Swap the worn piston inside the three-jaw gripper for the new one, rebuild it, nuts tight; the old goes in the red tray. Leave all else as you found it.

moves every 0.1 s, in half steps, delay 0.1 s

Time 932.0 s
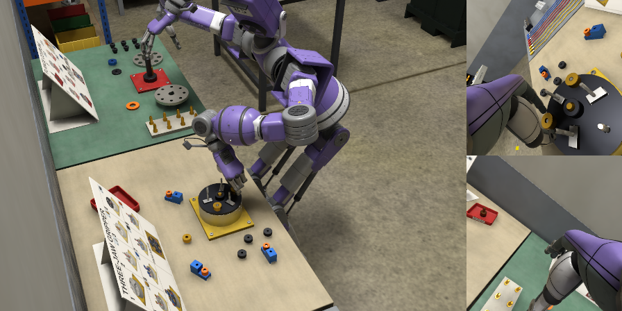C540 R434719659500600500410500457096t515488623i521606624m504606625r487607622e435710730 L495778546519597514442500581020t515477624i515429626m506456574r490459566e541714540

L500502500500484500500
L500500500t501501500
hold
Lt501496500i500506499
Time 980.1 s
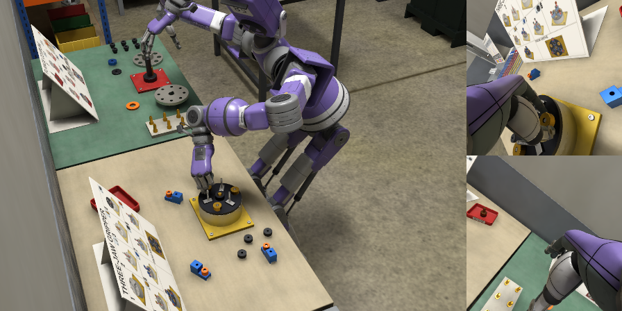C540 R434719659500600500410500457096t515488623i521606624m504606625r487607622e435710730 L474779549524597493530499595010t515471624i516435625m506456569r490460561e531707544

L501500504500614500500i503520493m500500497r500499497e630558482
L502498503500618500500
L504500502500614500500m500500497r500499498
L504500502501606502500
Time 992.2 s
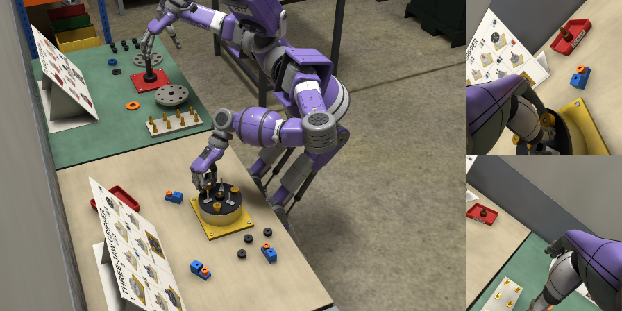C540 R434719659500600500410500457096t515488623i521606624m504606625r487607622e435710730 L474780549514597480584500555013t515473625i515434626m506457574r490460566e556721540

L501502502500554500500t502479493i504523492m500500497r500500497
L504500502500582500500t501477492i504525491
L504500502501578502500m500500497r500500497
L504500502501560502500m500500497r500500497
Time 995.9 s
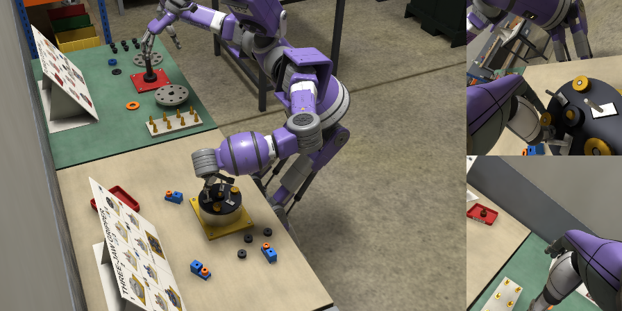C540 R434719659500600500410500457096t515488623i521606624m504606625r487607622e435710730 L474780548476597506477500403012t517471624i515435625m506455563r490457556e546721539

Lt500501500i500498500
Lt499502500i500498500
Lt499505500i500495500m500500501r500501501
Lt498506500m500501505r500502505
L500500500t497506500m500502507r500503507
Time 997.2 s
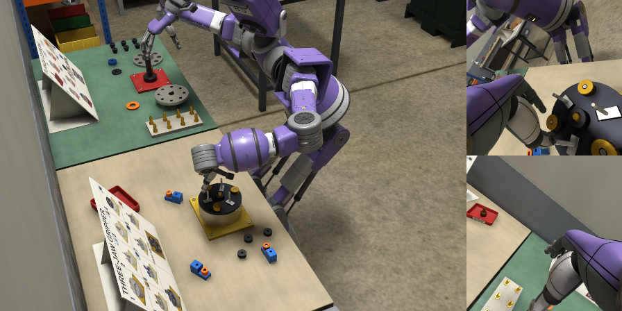C540 R434719659500600500410500457096t515488623i521606624m504606625r487607622e435710730 L474774548476597506477500403023t514481625i515428626m506457573r490460566e546720539

L479454509499454496500t501497500
L458466515501416492500e530486502
L448480518503394490500
L446490519504388492500
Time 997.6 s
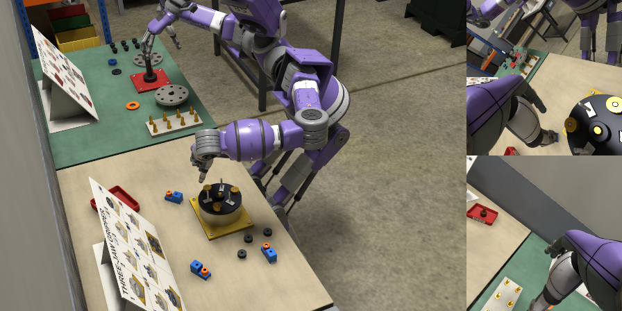C540 R434719659500600500410500457096t515488623i521606624m504606625r487607622e435710730 L469766550480598496518500402021t515478625i515428626m506456574r490460566e550718540

L451498515505392493500
L454502513505396496500e515486503
L459504512506404498500
L461506512507410499500
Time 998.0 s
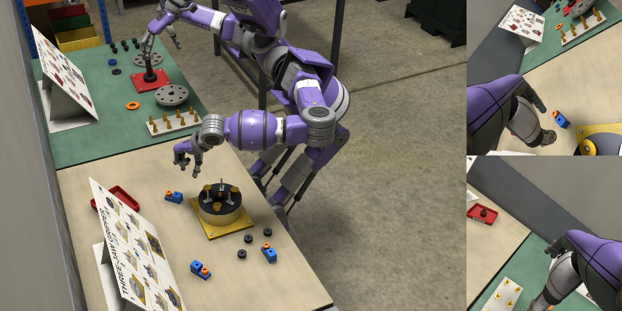C540 R434719659500600500410500457096t515488623i521606624m504606625r487607622e435710730 L459765553492599488580499440021t515478625i515428626m506456574r490460566e554716540

L464510513507410499500
L467514510507410499500e468506498
L471518508506412501500e456522496
L472528504507406502500
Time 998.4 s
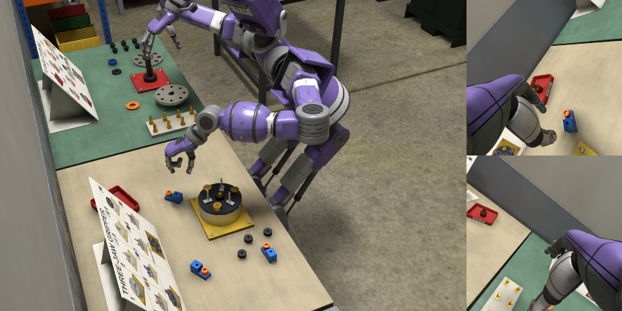C540 R434719659500600500410500457096t515488623i521606624m504606625r487607622e435710730 L453767555501600491600499499021t515478625i515428626m506456574r490460566e550714540

L474538505505398503500
L478548504507388505500
L485556504505386506500e403510515
L493556501503406508500e418512519
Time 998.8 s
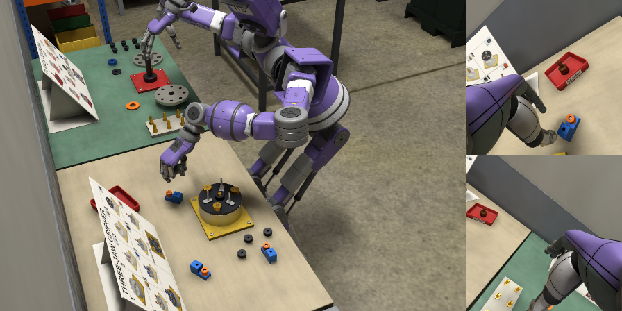C540 R434719659500600500410500457096t515488623i521606624m504606625r487607622e435710730 L448775556502600498574499567021t515478625i515428626m506456574r490460566e536717541

L500554500501438504500
L502542499501466502500
L503522500
hold
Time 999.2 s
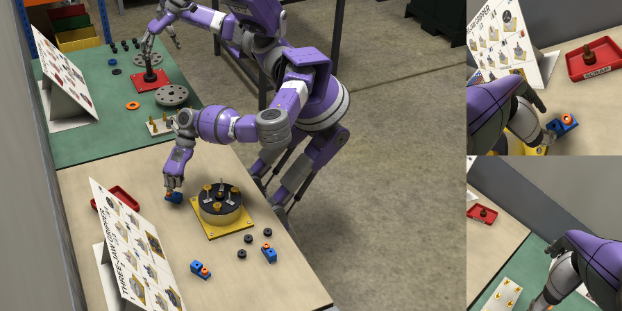C540 R434719659500600500410500457096t515488623i521606624m504606625r487607622e435710730 L448785556500600500542500591021t515478625i515428626m506456574r490460566e524720543

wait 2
Lt500501500i500499500m500500501
Lt500508501i501490502m499499512
Lt500520501i502479501m498486535
Lt500529499i505474499m499464546
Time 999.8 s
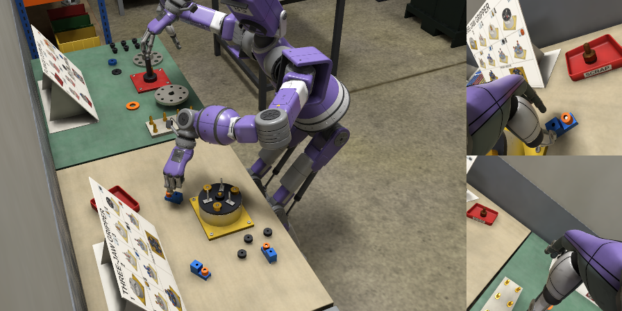C540 R434719659500600500410500457096t515488623i521606624m504606625r487607622e435710730 L448785556500600500542500591024t515480625i515425626m506457577r490460566e524720544

Lt500526497i504478497m499443537
Li507486497m502457516
Lm502471503
hold
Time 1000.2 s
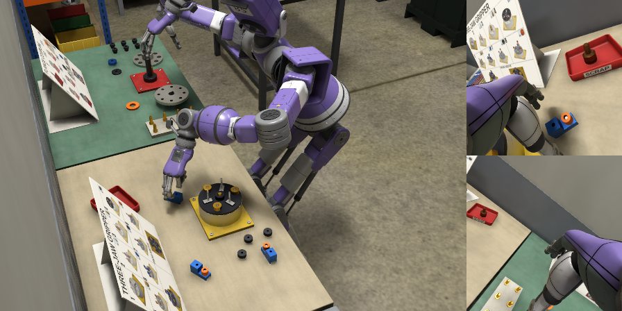C540 R434719659500600500410500457096t515488623i521606624m504606625r487607622e435710730 L448785556500600500542500591094t515509623i521396625m505406626r490460566e524720544

Lt500501500m500493500
hold
hold
hold
L499504498500498500500t500490502i500510502m500505500
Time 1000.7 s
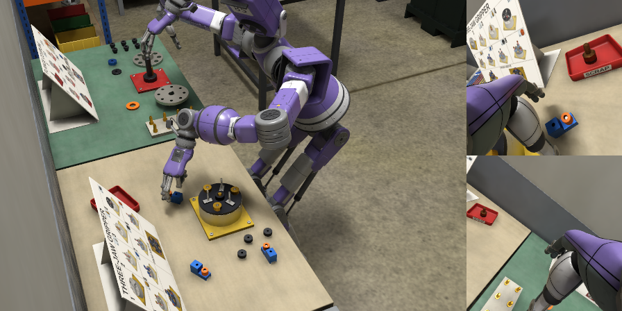C540 R434719659500600500410500457096t515488623i521606624m504606625r487607622e435710730 L448785556500600500542500591096t515512623i524394624m506394626r490460566e524720544

L497508500t500484502i500515502m500511500
L497508500t500485501i500515501m500511500
L497508500500498500500t500489500i500511500m500511500
L497508500t500491500i500510500m500512500
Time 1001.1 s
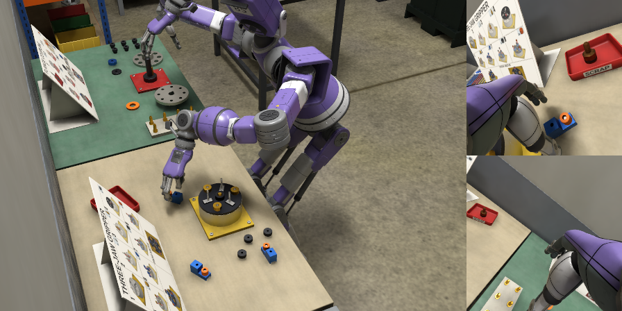C540 R434719659500600500410500457096t515488623i521606624m504606625r487607622e435710730 L447786556500600500542500591075t515497625i524410626m506404625r490460566e523721544

L497508500500498500500t500488500i500511500m500512500
L499508498t500489500i500511500m500512500
L499510498500498500500t500497500i500505500m500511500
L499510498t500498500i500504500m500505500
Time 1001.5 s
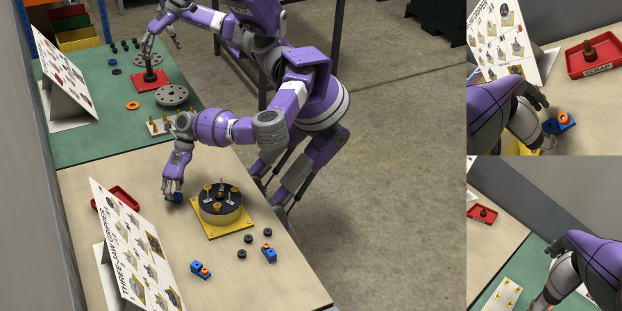C540 R434719659500600500410500457096t515488623i521606624m504606625r487607622e435710730 L447788556500600500540500591048t515484625i524423626m506419626r490460566e522721544

L497508500t500501500m500501500
L500508500t501493499i499505499m500502499r500500499
L500510500t500499500i499500500m500502500r500500501
L500510500t500495499i500502499m500503499r499500500
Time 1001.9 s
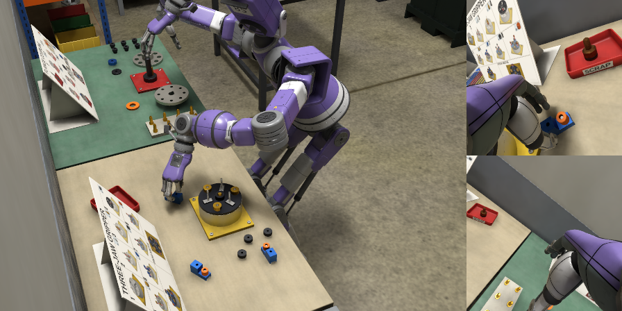C540 R434719659500600500410500457096t515488623i521606624m504606625r487607622e435710730 L447790556500600500540500592041t515482624i524427625m506424625r490460565e522722544

L500508500t500501500i500498500m500501500r500500501
L500508500
L500508500
L500508500
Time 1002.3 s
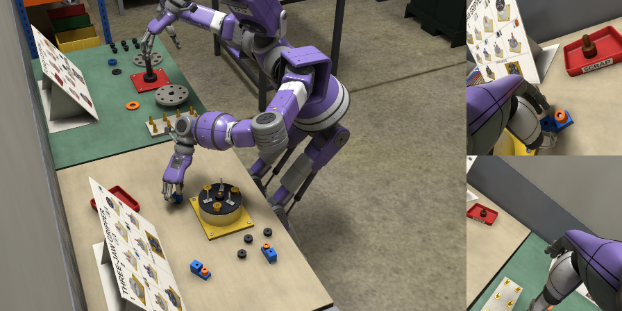C540 R434719659500600500410500457096t515488623i521606624m504606625r487607622e435710730 L447792556500600500540500592041t515481624i523425625m506425625r490460566e521723544

L500508500
L500508500
L500508500
L500506500
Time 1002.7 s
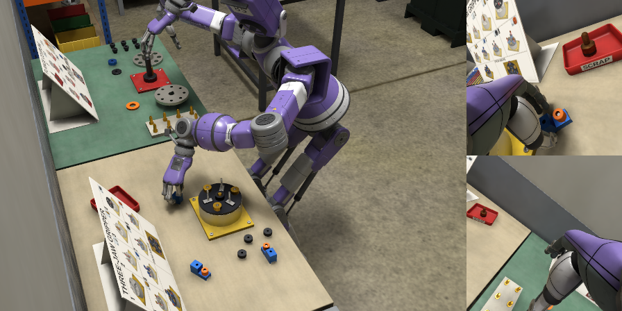C540 R434719659500600500410500457096t515488623i521606624m504606625r487607622e435710730 L447794556500600500540500592042t515482624i523425625m506425625r490460566e521724544

hold
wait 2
L503498500t500495500i500504500m500504500
hold
L503498500t500495500i500504500m500504500
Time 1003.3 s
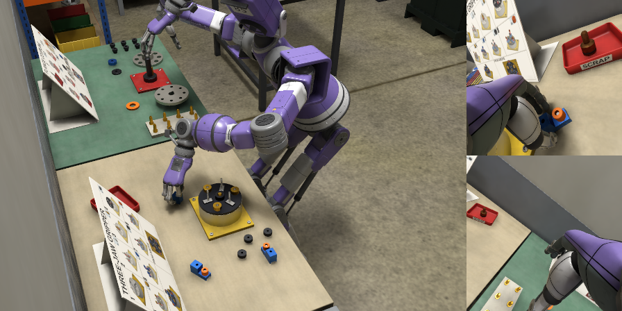C540 R434719659500600500410500457096t515488623i521606624m504606625r487607622e435710730 L447794556500600500540500592040t515481624i523426625m506426625r490460566e521724544

Lt500496500i500504500m500504500
Lt500496500i500504500m500504500
Lt500496500i500504500m500504500
Lt500496500i500504500m500504500
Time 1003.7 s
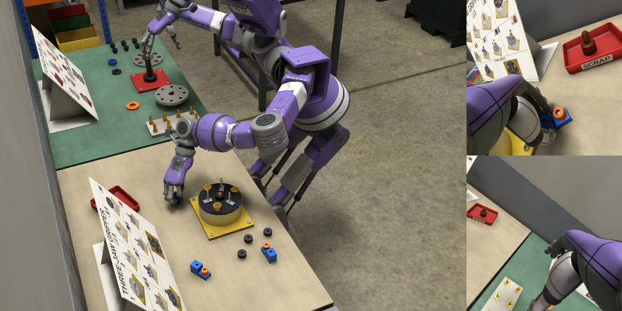C540 R434719659500600500410500457096t515488623i521606624m504606625r487607622e435710730 L447794556500600500540500592029t515475624i523431625m506432625r490460566e522724544

Lt500496500i500504500m500504500
Lt499496500i500504500m500504500
Lt499501500i500505500m500502500
Lt500494498i500502499m500502499r500500499
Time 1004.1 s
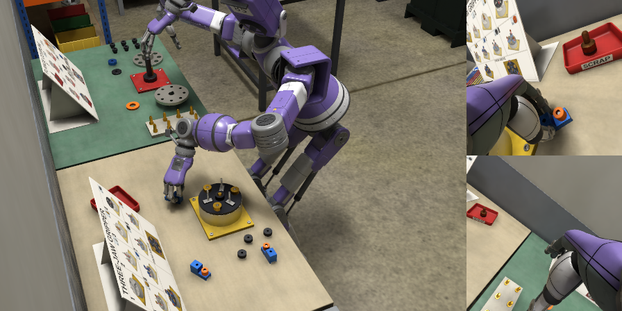C540 R434719659500600500410500457096t515488623i521606624m504606625r487607622e435710730 L447794556500600500540500592021t515472625i523436625m506436625r490460566e522724544

Lt502484495i499506498m500506497r500500497
Lt503474491i499509497m500510496
Lt503475491i498511496m500511495r500500497
Li498512496m499512495r500500497
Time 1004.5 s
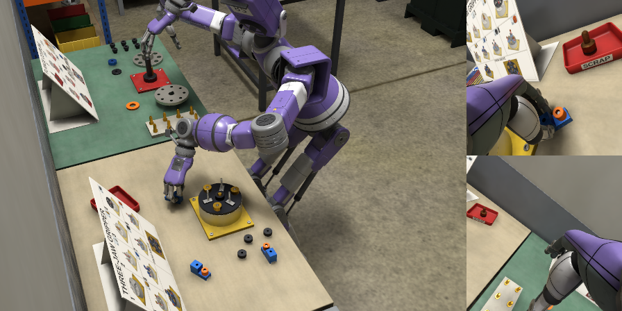C540 R434719659500600500410500457096t515488623i521606624m504606625r487607622e435710730 L447794556500600500540500592018t516469624i524436625m506436625r490460564e522724544

Lr500500497
Lr500500497
Lr500500497
hold
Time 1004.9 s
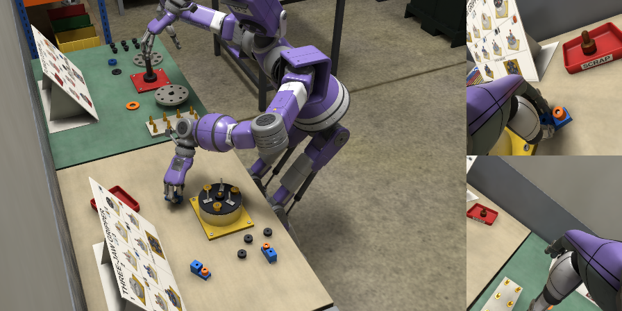C540 R434719659500600500410500457096t515488623i521606624m504606625r487607622e435710730 L447794556500600500540500592018t516469624i523437625m505437625r490460560e521724544

L500492500r500499497
L502480499e498484501
L502458499500492500500
L504434499500482500500r500499499
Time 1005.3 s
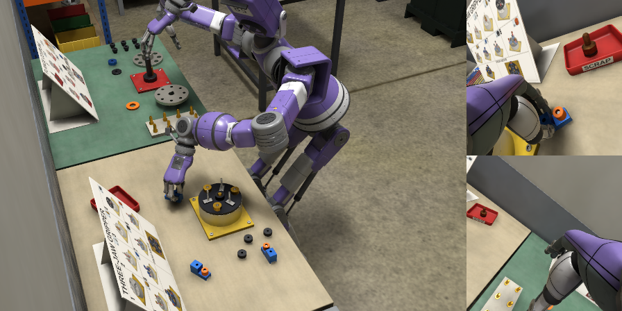C540 R434719659500600500410500457096t515488623i521606624m504606625r487607622e435710730 L447791556500600500540500592018t516469624i523436625m505437625r490459557e522723544

L506406498500468500500
L514388492499456498500e487454510
L530386479499446498500e501446507
L554394462500440500500e517440505
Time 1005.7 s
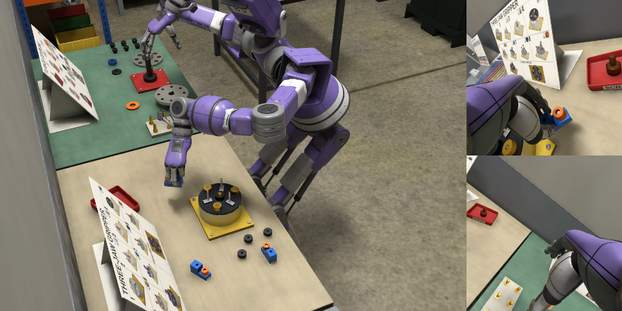C540 R434718659500600500410500457096t515488623i521606624m504606625r487607622e435710730 L450772555500600500516500599018t516469624i523436625m505437625r490458556e521716545

L578430447499440498500e542444498
L593464434499442498500e564466488
L593492434502452499500e566494484
L578506444502466499500
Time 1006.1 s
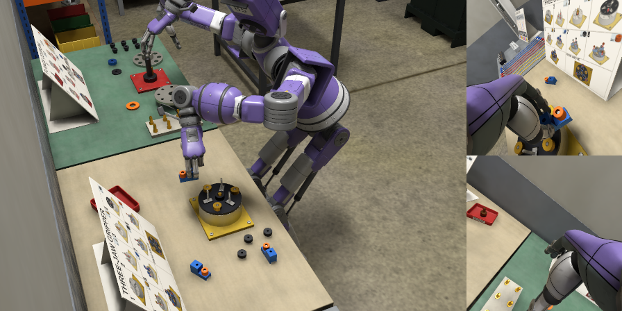C540 R434719659500600500410500457096t515488623i521606624m504606625r487607622e435710730 L466760544500600500475500597018t516469624i523436625m505437625r490458556e528706544

L550512463499480498500t501477492r500499500
L526522482499490498500
L509520495
L502512499
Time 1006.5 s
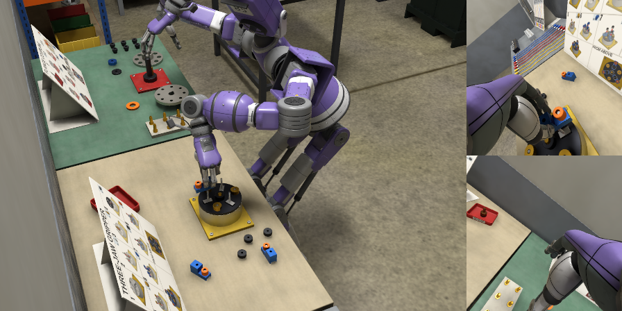C540 R434719659500600500410500457096t515488623i521606624m504606625r487607622e435710730 L475763537500600500463500593018t515469624i523437625m505437625r490457556e538709542

hold
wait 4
L498498501
hold
hold
